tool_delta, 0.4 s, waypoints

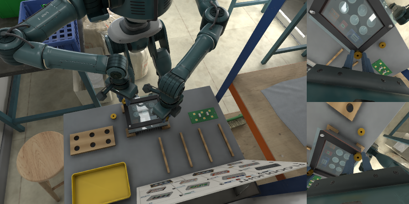R -99 659 387, 0 100 0, -87 0 50, 23. L 65 659 317, 0 100 0, 68 0 73, 23. Base. Camera 738, 2 86 50, 100 -3 0

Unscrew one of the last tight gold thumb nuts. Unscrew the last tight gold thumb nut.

R500500500501500401477 L500500500500500390477 B500500500
